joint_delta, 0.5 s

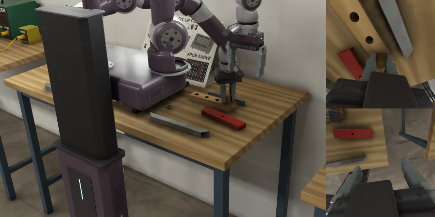R joints 41 -2 19 131 0 31 -40, 245 -350 1117, -1 1 -100, 0 -100 -1, 94. L joints -47 66 15 58 -1 41 97, 413 -184 908, 1 0 -100, 76 -65 1, 24. Torso joints 834. Base. Camera -872 -970 1603, 68 59 -44, 64 -77 -5

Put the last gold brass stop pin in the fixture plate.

R500499500501500500500500 L500450501531500518500476
